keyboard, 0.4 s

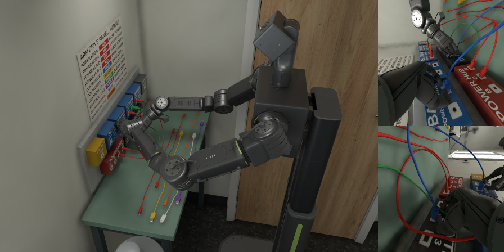R -270 1037 1321, -74 66 15, -20 0 -98, 10, tips 14 23 91, 14 55 92, 6 36 62, -8 34 55, -18 33 49. L -307 917 1165, -73 65 18, -23 1 -97, 11, tips 16 -22 91, 16 -54 91, 6 -38 53, -9 -36 47, -18 -35 43. Base. Camera 1975, 0 60 80, 100 0 0

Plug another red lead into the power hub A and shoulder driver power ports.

R> d60 r34 s10 e7 l1 x1 L> d30 r13 s18 k1 q8 x1 thumb -2 -1 0 index -1 -1 0 middle 0 0 6 ring 0 2 6 little 0 2 5
